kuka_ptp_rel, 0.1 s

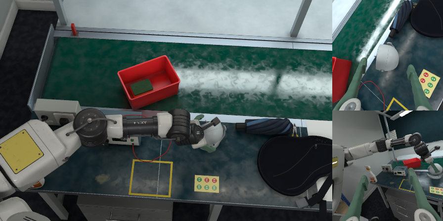R joints 33 66 -1 142 -30 21 -99, 406 -149 368, 20 98 -7, 97 -21 -12, 124. L joints 119 0 -96 42 -63 -24 -77, 855 107 150, 55 11 -83, -34 -88 -34, 124. Torso joints 410. Camera 270 -341 1557, 33 39 -86, 76 -65 -1

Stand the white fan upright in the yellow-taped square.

R: PTP_REL {A1 0.09, A2 -0.02, A3 -0.07, A4 0.01, A5 -0.03, A6 -0.05, A7 0.02}
L: PTP_REL {A1 -0.78, A2 -1.15, A3 -0.58, A4 -3.24, A5 1.50, A6 1.08, A7 -1.82}
